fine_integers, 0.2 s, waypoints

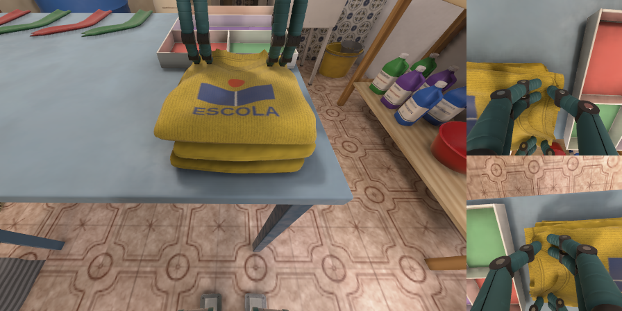R 512 -81 67, 2 0 -100, -100 2 -2, 8, tips 0 -13 145, 12 12 147, -12 13 147. L 518 56 68, 2 0 -100, 100 -1 2, 8, tips 0 13 145, 12 -12 146, -12 -12 146. Base. Head 0 54. Camera 181 0 208, 58 0 -81, 0 -100 0
51153,-8060,6748,-21947,22319,-258,808,0,-1281,14532,1151,1215,14683,-1152,1260,14655,51782,5586,6804,22228,22043,203,768,0,1284,14514,1152,-1207,14617,-1151,-1181,14611,0,0,0,-17,9496

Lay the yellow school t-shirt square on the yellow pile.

51753,-8061,6748,-21949,22313,-267,783,0,-1277,14565,1152,1228,14586,-1152,1197,14712,52382,5585,6604,22221,22046,205,753,0,1292,14491,1152,-1234,14633,-1151,-1209,14646,8,50,1,-17,9472
